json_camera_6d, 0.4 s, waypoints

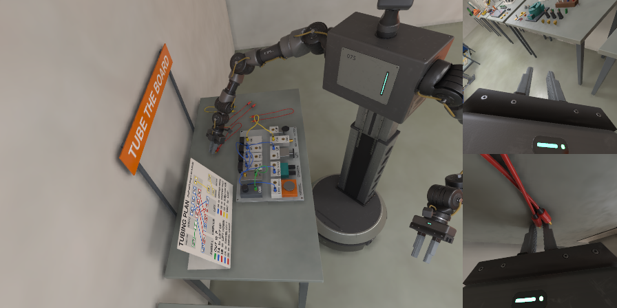R -113 -17 1611, -26 86 44, 68 49 -55, 14. L 611 330 892, -40 91 -5, -36 -10 93, 28. Base. Camera 2083, -18 -61 -77
{"right": {"position": [-0.113, -0.017, 1.611], "rotation": [0.687, -0.158, 0.709, 0.678, 0.490, -0.548], "gripper": 0.014}, "left": {"position": [0.611, 0.330, 0.892], "rotation": [-0.842, -0.394, -0.368, -0.357, -0.105, 0.928], "gripper": 0.028}, "base": [0.000, 0.000, 0.000]}

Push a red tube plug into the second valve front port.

{"right": {"position": [-0.114, -0.020, 1.607], "rotation": [0.686, -0.159, 0.710, 0.680, 0.489, -0.547], "gripper": 0.000}, "left": {"position": [0.611, 0.330, 0.892], "rotation": [-0.842, -0.394, -0.369, -0.357, -0.105, 0.928], "gripper": 0.028}, "base": [0.000, 0.000, 0.000]}
